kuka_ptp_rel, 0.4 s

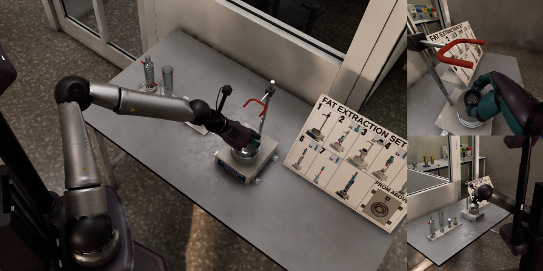R joints -82 60 -73 102 46 22 71, 597 227 171, 47 33 -82, 57 -82 0, 38, tips 15 20 124, 24 73 125, 6 73 125, -10 42 56, -22 41 51. Torso joints 526. Camera 186 -461 1313, 20 53 -83, 95 -30 3

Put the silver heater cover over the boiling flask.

PTP_REL {A1 1.40, A2 1.70, A3 3.31, A4 0.33, A5 1.47, A6 -3.11, A7 0.27}
GRIP(23.7)
